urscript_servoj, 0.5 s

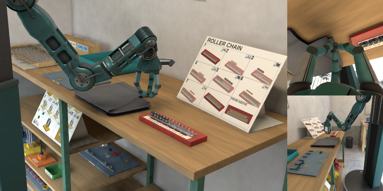R joints 54 28 102 39 -108 132, 393 -319 75, 0 0 -100, -97 -24 0, 16, tips 0 -16 153, 15 8 152, -14 8 152. Torso joints 655. Base. Camera -835 -966 551, 83 45 -33, 49 -87 3
servoj([0.9437, 0.4933, 1.7718, 0.6811, -1.8811, 2.2998])
rq_move(228)
set_thumb([0.000, -0.016, 0.153])
set_index([0.015, 0.008, 0.152])
set_middle([-0.014, 0.008, 0.152])
set_torso([0.655])
set_base([0.000, 0.000, 0.0000])

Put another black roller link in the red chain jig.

servoj([1.1864, 0.5617, 1.6368, 0.5976, -1.7546, 2.3529])
rq_move(254)
set_thumb([0.000, -0.012, 0.151])
set_index([0.013, 0.006, 0.151])
set_middle([-0.012, 0.006, 0.151])
set_base([0.000, 0.000, 0.0002])
